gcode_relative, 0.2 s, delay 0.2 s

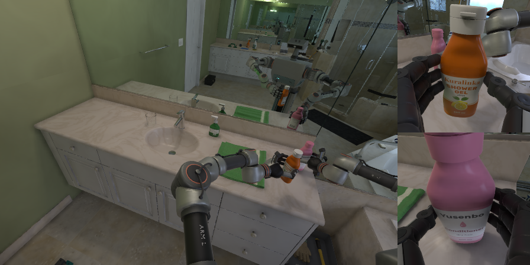R 761 -471 112, 92 -9 -37, -10 -99 0, 69, tips 0 -45 145, 23 40 146, 0 42 146, -23 42 147. L 615 -243 208, 21 -97 -11, -98 -21 0, 57, tips 0 36 144, 23 -39 146, 0 -38 146, -23 -35 146. Base. Camera 92 332 795, 80 -18 -57, -16 -98 7

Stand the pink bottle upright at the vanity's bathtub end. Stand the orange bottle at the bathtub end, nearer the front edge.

T1 G91 G1 X-0.5 Y0.8 Z-4.1 A0.0 B0.0 C0.0 S54.3
T2 G91 G1 X0.0 Y0.0 Z0.0 A0.0 B0.0 C0.0 S41.9
